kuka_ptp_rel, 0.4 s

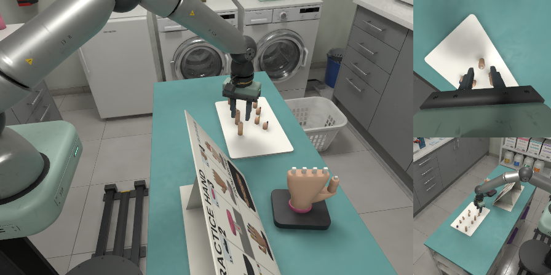R joints -30 58 -10 72 11 51 139, 623 266 89, 0 0 -100, -86 51 0, 38. Torso joints 592. Base. Camera 448 -473 623, 6 77 -64, 99 -12 -5

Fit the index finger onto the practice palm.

PTP_REL {A1 0.07, A2 0.41, A3 0.02, A4 -0.21, A5 0.07, A6 -0.19, A7 -0.07}
